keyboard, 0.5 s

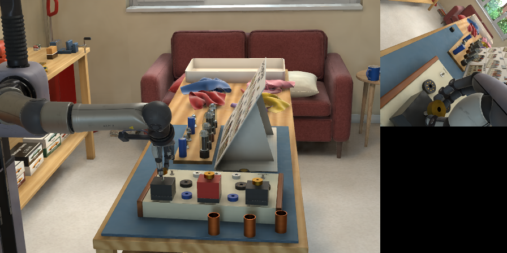R -89 590 1430, 0 100 0, 13 0 99, 18, tips 13 24 104, 20 55 105, 5 55 105, -8 36 47. Base. Camera 718, -1 31 95, 100 3 0

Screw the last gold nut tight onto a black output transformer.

> a1 f3 w1 x15
